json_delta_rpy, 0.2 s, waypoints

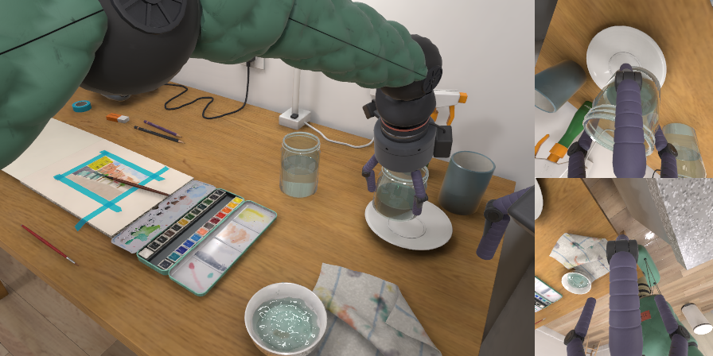R 551 -157 218, 0 0 -100, 0 -100 0, 102. L 793 25 89, 34 -7 -94, -92 20 -34, 83. Camera 246 -65 474, 68 45 -58, 55 -83 0

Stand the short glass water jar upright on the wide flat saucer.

{"right": {"position": {"x": -0.5, "y": 0.8, "z": 0.7}}, "left": {"position": {"x": 18.9, "y": -20.3, "z": -11.9}, "rotation": {"roll": -0.3, "pitch": -0.8, "yaw": 1.1}, "grip": 0.61}}
